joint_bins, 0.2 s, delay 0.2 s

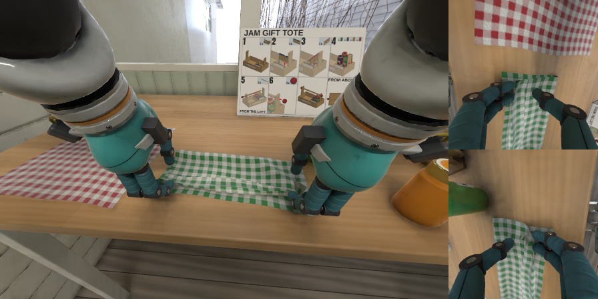R joints 81 49 -88 131 -131 83 105, 378 -101 33, 41 -1 -91, -91 0 -41, 29, tips 0 -24 145, 12 22 147, -12 22 147. L joints 80 55 -88 133 -132 80 102, 383 131 33, 41 0 -91, 91 0 41, 28, tips 0 23 146, 12 -22 147, -12 -22 147. Torso joints 485. Base. Head 5 35. Camera 196 8 219, 82 7 -57, 9 -100 0

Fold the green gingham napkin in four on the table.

128 128 130 123 139 124 121 59 128 128 128 128 128 128 128 128 128 129 128 130 123 140 125 122 57 128 128 128 128 128 128 128 128 128 128 128 128 128 128 128
